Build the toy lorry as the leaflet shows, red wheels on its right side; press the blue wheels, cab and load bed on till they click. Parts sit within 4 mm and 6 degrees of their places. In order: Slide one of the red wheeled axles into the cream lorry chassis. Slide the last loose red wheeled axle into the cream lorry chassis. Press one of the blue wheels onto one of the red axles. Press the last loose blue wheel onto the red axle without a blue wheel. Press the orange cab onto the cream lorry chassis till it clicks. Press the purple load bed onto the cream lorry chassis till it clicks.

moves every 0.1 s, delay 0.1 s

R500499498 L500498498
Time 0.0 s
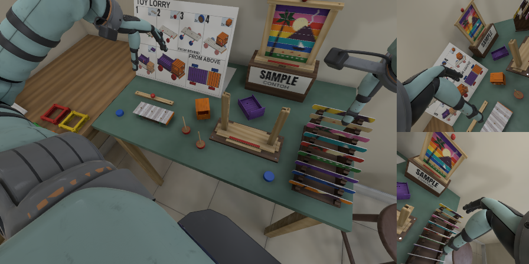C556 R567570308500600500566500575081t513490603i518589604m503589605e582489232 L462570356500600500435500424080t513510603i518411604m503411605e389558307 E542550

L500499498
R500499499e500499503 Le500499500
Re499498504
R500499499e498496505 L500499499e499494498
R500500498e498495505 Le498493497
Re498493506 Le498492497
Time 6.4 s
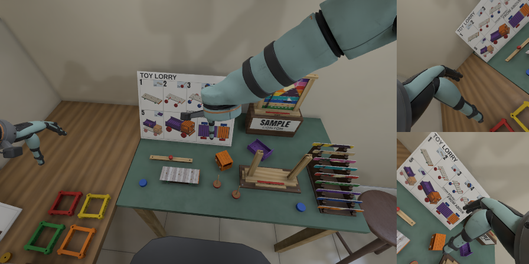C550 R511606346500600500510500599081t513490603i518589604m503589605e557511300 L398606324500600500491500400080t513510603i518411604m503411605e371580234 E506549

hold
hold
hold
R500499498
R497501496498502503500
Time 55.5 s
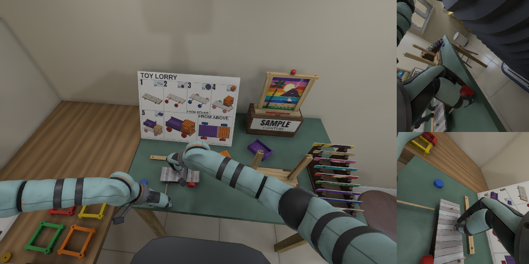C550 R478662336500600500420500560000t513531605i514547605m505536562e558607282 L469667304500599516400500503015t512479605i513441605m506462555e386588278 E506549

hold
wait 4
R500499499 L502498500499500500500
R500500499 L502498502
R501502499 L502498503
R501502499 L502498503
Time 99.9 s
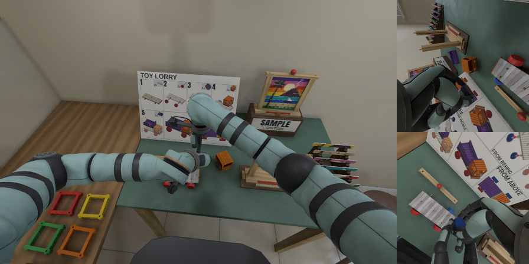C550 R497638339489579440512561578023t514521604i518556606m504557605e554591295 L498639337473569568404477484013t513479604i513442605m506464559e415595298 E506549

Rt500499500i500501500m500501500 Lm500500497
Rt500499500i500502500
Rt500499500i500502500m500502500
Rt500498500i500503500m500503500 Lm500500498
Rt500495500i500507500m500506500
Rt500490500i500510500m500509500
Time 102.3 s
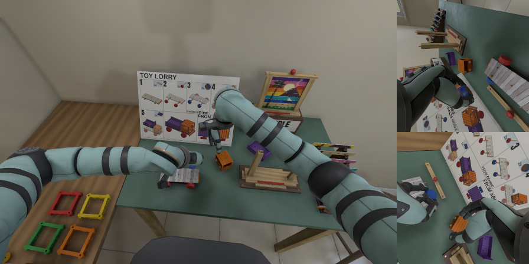C550 R515631340509591459472542586041t512512605i518566606m504566606e573595291 L490640337477578558403479490014t513479604i512442605m506462553e407589299 E506549

R478517467511476502500t500505500i500493500m500495500 L476496512481501494500
R475518465511476502500t500505500i500493500m500495500 L477499512481501494500
R475519465512476502500t500505500i500493500m500494500 L479502511481501494500
R475519467512475503500t500505500i500493500m500494500 L483510510481501494500
R474519470511475503500t500505500i500493500m500494500 L486519509482500494500
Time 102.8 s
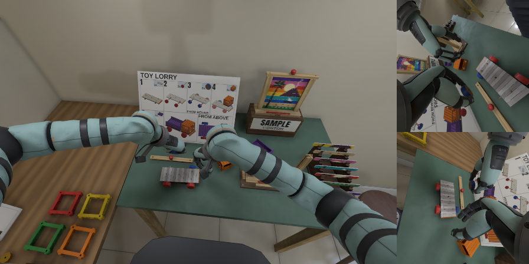C550 R504641324519597488433522571025t512520605i518557606m504558606e577607280 L478640343487596527401487499014t513479604i512442605m506462553e399574301 E506549

R470522478511476502500t500505500i500493500m500494500 L489526508482501495500
R465524486511476503500t500506500m500494500 L490531506483501495500
R461526492511476503500t500506499i500497499m500495499 L492532504485501495500
R460527497512476503500m500499499 L494530503489501496500
R464525499511478503500t500505498i499497498m500498499 L497525500494500498500
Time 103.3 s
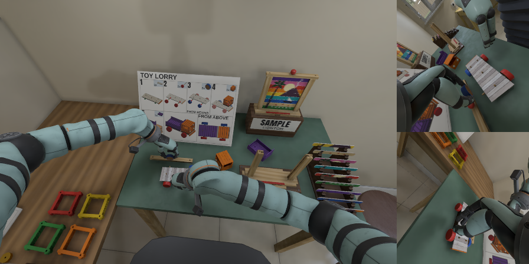C550 R488653315514598514408508539010t513527605i518548606m504550606e571611276 L472654346497600497400497502014t513479604i512442605m506462553e406583302 E506549

R470522500509481502500t500501500i499500500m500499500 L499520498497500500500
R480517503506487502500t500501500i500499500m499500500 L500513498
R491512505503494502500t501505499i500497499m500499500 L500507499
R498507504501498501500t501511496i500492497m500497498 L501502499
R500503502t501511496
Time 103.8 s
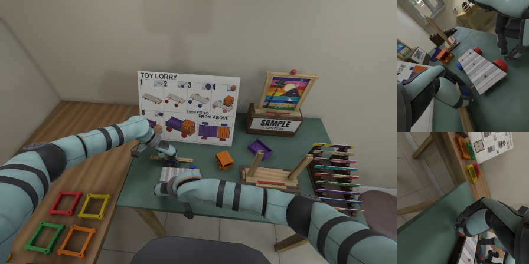C550 R471666316503594534400501506002t513532604i518545605m503548605e561610279 L471667346500599487400500503014t513479604i512442605m506462553e414590301 E506549

R501501501t500497501i500503501m500501501
R501499500t501500500i499500500m500501501
Rt501505498i499496498m500499500
Rt501509497i500494498m500497499
Rt501507497
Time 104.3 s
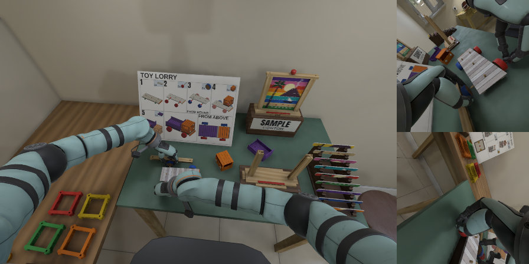C550 R471668317502594534400500506000t513536602i517544604m503546604e560609279 L471667346500599487400500503014t513479604i512442605m506462553e413590301 E506549

Rt501506498i500495498
Rt500494503i500503501m500503502
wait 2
Rm500501500
hold
R502498501 L501498497
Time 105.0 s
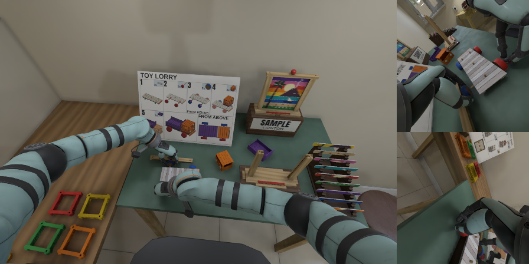C550 R471668317502594534400500506003t512531605i518547605m503547605e560609279 L471667346500599487400500503014t513479604i512442605m506462553e413590301 E506549

R502498502 L501498496
L501499496
R501499500 L501499495
L501498495
L501498495
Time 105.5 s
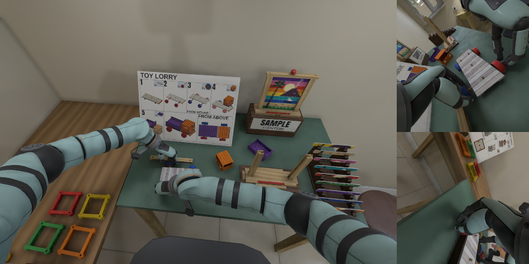C550 R471668318502594534400500506003t512531605i518547605m503547605e561609280 L471667345500599487400500503014t513479604i512442605m506462553e412590300 E506549

hold
hold
hold
hold
hold
R501498500 L500498496
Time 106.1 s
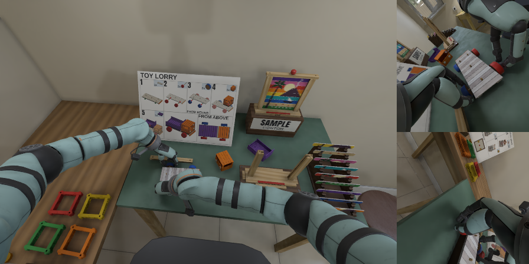C550 R471668318502594534400500506003t512531605i518547605m503547605e561609280 L471667344500599487400500503014t513479604i512442605m506462553e411590300 E506549

L500498493
hold
R501499500
hold
hold
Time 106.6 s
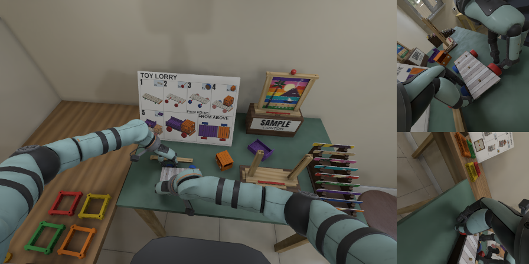C550 R471668318502594534400500506003t512531605i518547605m504547605e561609280 L471667343500599487400500503014t512479604i512442605m506462553e410590299 E506549

R501498499 Lt502490498i502510498
R500497497 Lt501497499i501503499
R500493494 L501498498t500501500i500499500
R501487492500501500500t500498499i500502500m500503500
R504477494500504501500t500493499i500508500m500508500 L501494499t500502500i500498500
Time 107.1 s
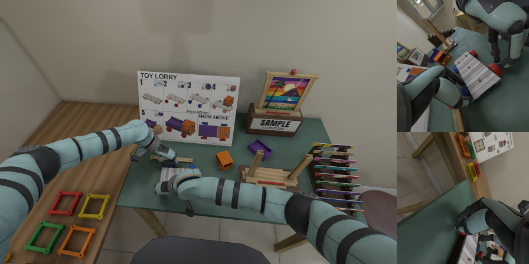C550 R471667317502594534400500506003t512531605i518547605m503547605e561609280 L471667342500599487400500503016t512480604i513441605m506462553e410590299 E506549

R507465498500508503500t500487500i500513500m500513500 L500488499t500502500i500498500
R512455503499515506500t500483500i500517500m500515500 L497476498t500506500i500494500m500500501
R518448508499521508500t500482500i500518500m500517500 L491464498501500500500t500509500i500492500m500501505
R522444510499525509500t500482500i500518500m500518500 L482454498502500500500t500507500m500501506
R523443512499527510500t500482500i500518500m500518500 L473448498502499500500m500501506e467465493
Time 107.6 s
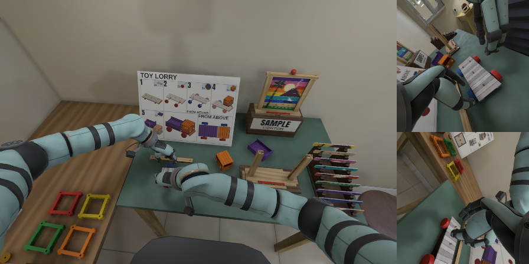C550 R476647318502595532404493527038t512514605i518565605m503565605e568611276 L469657342499599488400500503024t512486605i512435605m506463555e404584299 E506549

R523443513499527509500t500485500i500513500m500514500e502500500 L468445497503499499500m499500504e466462489
R523443513499527509500i500508500e504488516 L466444497503500499500m499500503
R523444513499527509500e504483522 L465444497503500500500
R524448513498527509500e501482521 L465444498503500500500
R526460514498527510500e499489512 L467445498503500500500
